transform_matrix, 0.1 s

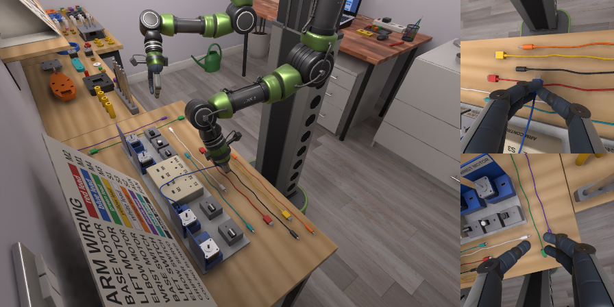R 413 -227 954, 17 4 -98, -23 -97 -8, 20, tips 0 -19 146, 12 18 147, -12 18 147. L 373 154 858, -29 -29 -91, 2 95 -31, 0, tips 0 8 144, 12 -3 144, -12 -12 148. Base. Camera 721 662 1502, -43 -57 -70, -81 59 2
right matrix: 0.958 -0.230 0.171 0.413 -0.241 -0.970 0.045 -0.227 0.155 -0.084 -0.984 0.954; gripper: 0.020; thumb: 0.000 -0.019 0.146; index: 0.012 0.018 0.147; middle: -0.012 0.018 0.147
left matrix: -0.956 0.021 -0.292 0.373 0.109 0.951 -0.289 0.154 0.272 -0.308 -0.912 0.858; gripper: 0.000; thumb: 0.000 0.008 0.144; index: 0.012 -0.003 0.144; middle: -0.012 -0.012 0.148
base: 0.000 0.000 0.000

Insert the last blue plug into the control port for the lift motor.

right matrix: 0.958 -0.230 0.172 0.413 -0.241 -0.970 0.045 -0.227 0.156 -0.085 -0.984 0.955; index: 0.012 0.018 0.146
left matrix: -0.988 0.143 -0.064 0.389 0.156 0.940 -0.305 0.158 0.017 -0.311 -0.950 0.872; thumb: 0.000 -0.006 0.137; index: 0.012 0.004 0.141; middle: -0.012 0.006 0.140
